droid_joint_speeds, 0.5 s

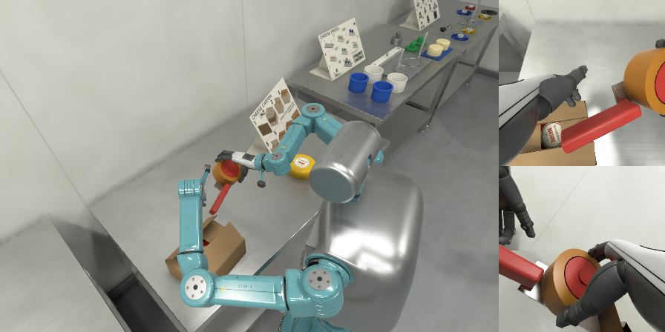R joints 96 42 -94 133 15 -89 98, 531 -123 1077, 56 6 -83, 83 -7 56, 96, tips 14 -7 124, 22 111 120, 4 109 124. L joints 85 25 -64 89 79 -83 79, 525 20 1052, -39 -53 -75, -87 -4 49, 0, tips 64 -96 80, 23 -81 105, 5 -85 111. Torso joints 303. Base. Camera 45 601 1946, 35 -63 -70, -89 -45 -4

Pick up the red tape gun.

[0.00, 0.00, 0.00, 0.00, 0.00, 0.00, 0.00, 0.09, 0.003, -0.001, 0.000, 0.000, 0.000, 0.000, 0.000, 0.000, 0.000, -0.13, 0.01, 0.01, 0.12, -0.03, 0.12, 0.06, 1.00, 0.000, 0.000, 0.000, 0.000, 0.000, 0.000, 0.000, 0.000, 0.000, 0.000, 0.000, 0.000, 0.000]
